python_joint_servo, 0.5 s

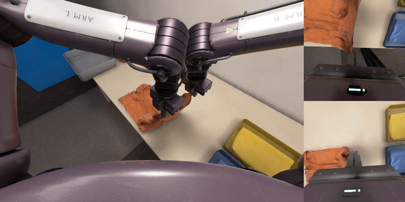R joints 135 28 -129 118 -75 16 37, 443 -210 252, 15 -27 -95, -76 -64 6, 2. L joints 121 9 -99 112 -70 29 146, 328 -60 270, -6 -4 -100, -77 -64 7, 2. Torso joints 752. Base. Head 0 55. Camera 119 -14 653, 57 1 -82, 0 -100 -1
right.servo_j([2.354, 0.480, -2.255, 2.054, -1.302, 0.286, 0.653])
right.gripper.move(0.002)
left.servo_j([2.111, 0.158, -1.728, 1.956, -1.224, 0.511, 2.551])
left.gripper.move(0.002)
torso.move(0.752)
base.move(0.000, 0.000, 0.000)
head.move(-0.001, 0.961)

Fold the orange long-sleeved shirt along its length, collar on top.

right.servo_j([2.350, 0.470, -2.253, 2.047, -1.303, 0.290, 0.655])
right.gripper.move(0.000)
left.servo_j([2.109, 0.166, -1.731, 1.958, -1.222, 0.510, 2.546])
left.gripper.move(0.001)
base.move(-0.033, -0.026, 0.000)
